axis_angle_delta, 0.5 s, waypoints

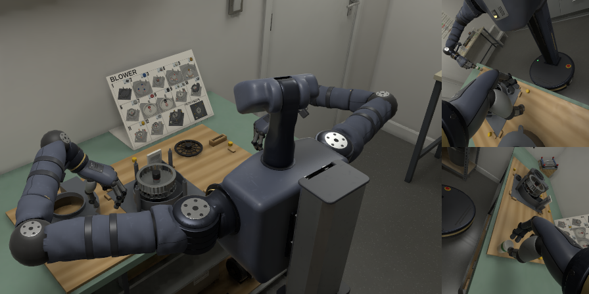R 434 -350 96, 0 0 -100, 19 98 0, 18, tips 15 30 124, 23 64 125, 6 63 125, -10 40 66, -21 39 60. L 408 285 185, 0 0 -100, 53 85 0, 40, tips 15 -19 124, 24 -74 125, 6 -75 125, -10 -41 66, -22 -39 60. Base. Camera -538 649 1050, 64 -52 -57, -62 -79 2

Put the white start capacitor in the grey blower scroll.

right position: 0.0 0.1 -3.0; gripper: 4.3; thumb: 0.0 -1.3 0.0; index: 0.0 1.2 0.0; middle: 0.1 1.2 0.0; ring: 0.0 0.1 -0.1; little: -0.1 0.0 -0.1
left position: 0.0 0.0 0.0; thumb: 0.0 0.0 0.0; index: 0.0 0.0 0.0; middle: 0.0 0.0 0.0; ring: 0.0 0.0 -0.1; little: 0.0 0.0 0.0
base: 0.0 0.0 0.0
